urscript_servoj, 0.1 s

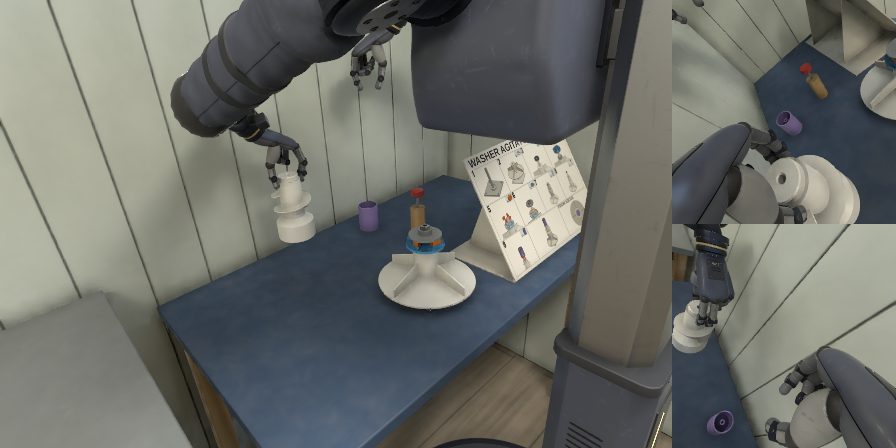R joints 71 59 -67 96 82 -60 -1, 591 -270 418, 0 0 -100, 82 57 0, 16, tips 15 25 124, 15 70 125, 6 43 74, -10 40 66, -22 39 60. L joints 65 10 -73 46 98 -64 -69, 612 0 244, 0 0 -100, 4 100 0, 48, tips 15 -14 124, 24 -77 125, 6 -77 125, -10 -41 57, -22 -41 52. Torso joints 850. Base. Camera -217 512 587, 71 -55 -44, -65 -75 -11
servoj([1.2430, 1.0331, -1.1750, 1.6737, 1.4225, -1.0515, -0.0149]) # right
rq_move(211) # right
set_thumb([0.015, 0.025, 0.124]) # right
set_index([0.015, 0.070, 0.125]) # right
set_middle([0.006, 0.043, 0.074]) # right
set_ring([-0.010, 0.040, 0.066]) # right
set_little([-0.022, 0.039, 0.060]) # right
servoj([1.1321, 0.1708, -1.2782, 0.8028, 1.7174, -1.1176, -1.1957]) # left
rq_move(126) # left
set_thumb([0.015, -0.014, 0.124]) # left
set_index([0.024, -0.077, 0.125]) # left
set_middle([0.006, -0.077, 0.125]) # left
set_ring([-0.010, -0.041, 0.057]) # left
set_little([-0.022, -0.041, 0.052]) # left
set_torso([0.850])
set_base([0.000, 0.000, 0.0000])

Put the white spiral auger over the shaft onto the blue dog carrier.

servoj([1.2342, 1.0321, -1.1784, 1.6708, 1.4180, -1.0407, -0.0174]) # right
set_index([0.015, 0.069, 0.125]) # right
set_middle([0.006, 0.044, 0.075]) # right
set_ring([-0.010, 0.041, 0.065]) # right
set_little([-0.021, 0.039, 0.060]) # right
servoj([1.1287, 0.1648, -1.2812, 0.7886, 1.7208, -1.1124, -1.2070]) # left
rq_move(165) # left
set_thumb([0.016, -0.036, 0.120]) # left
set_index([0.023, -0.066, 0.123]) # left
set_middle([0.005, -0.065, 0.122]) # left
set_ring([-0.011, -0.041, 0.057]) # left
set_little([-0.021, -0.041, 0.052]) # left
set_torso([0.877])
set_base([0.000, 0.000, -0.0002])
